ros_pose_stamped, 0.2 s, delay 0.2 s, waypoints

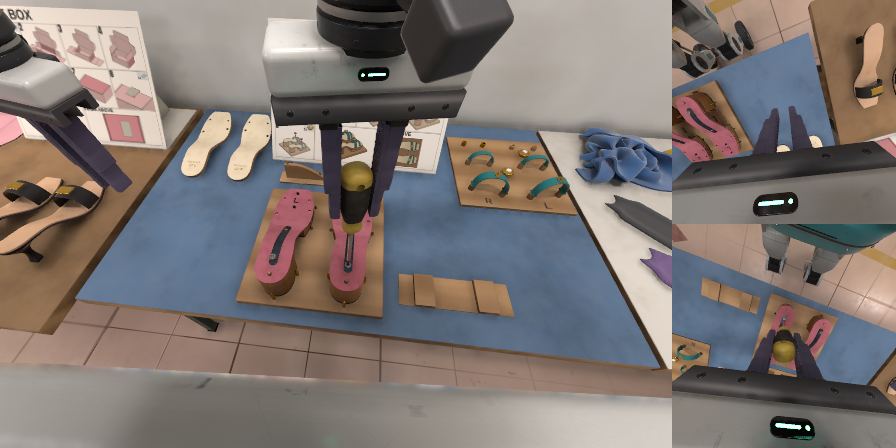R 331 -8 239, 0 0 -100, -13 99 0, 33. L 410 360 181, 0 0 -100, 26 97 0, 19. Head 3 55. Camera 142 3 467, 57 3 -82, 5 -100 0
right_pose: {position: {x: 0.3309, y: -0.0077, z: 0.2395}, orientation: {x: -0.066, y: 0.998, z: 0.001, w: 0.003}}
right_gripper: {position: 0.0325}
left_pose: {position: {x: 0.4100, y: 0.3598, z: 0.1806}, orientation: {x: 0.132, y: 0.991, z: 0.002, w: 0.001}}
left_gripper: {position: 0.0189}
head: {pan: 0.048, tilt: 0.958}

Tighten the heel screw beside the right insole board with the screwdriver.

right_pose: {position: {x: 0.3313, y: -0.0071, z: 0.2386}, orientation: {x: -0.066, y: 0.998, z: 0.001, w: 0.002}}
right_gripper: {position: 0.0001}
left_pose: {position: {x: 0.4095, y: 0.3590, z: 0.1805}, orientation: {x: 0.132, y: 0.991, z: 0.002, w: 0.001}}
